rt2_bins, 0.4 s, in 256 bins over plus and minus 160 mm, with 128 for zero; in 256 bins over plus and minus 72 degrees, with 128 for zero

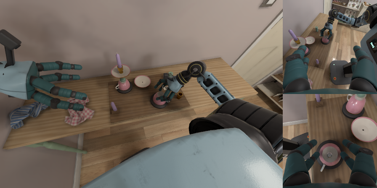R 361 -277 90, 25 56 -79, 91 -41 0, 62, tips 19 -39 131, 19 39 131, -19 36 131, -19 -36 131. L 356 38 349, -10 -82 -56, -99 3 13, 112, tips 19 66 131, 19 -66 131, -19 -66 131, -19 66 131. Camera 116 -34 568, 50 -26 -83, -46 -89 0

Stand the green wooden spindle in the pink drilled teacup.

0 129 128 158 128 128 122 113 128 128 128 128 128 128 128 129 128 128 128 128 128 128 128 128 128 128 0 128 128 128 128 128 128 128 128 128 128 128 128
